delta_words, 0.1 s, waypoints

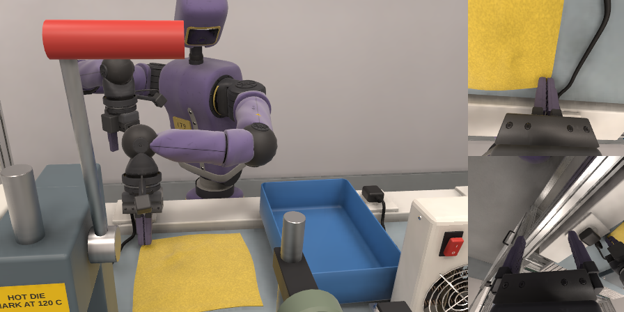R -232 358 843, 0 100 0, 78 0 -62, 68. L -157 449 645, 2 98 -20, -100 0 -9, 1. Camera 468, 1 40 92, 100 -2 0

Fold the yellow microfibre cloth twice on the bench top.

R right 0 tipaway 0 L right 24 up 43 near 2 tipaway 0 close 1
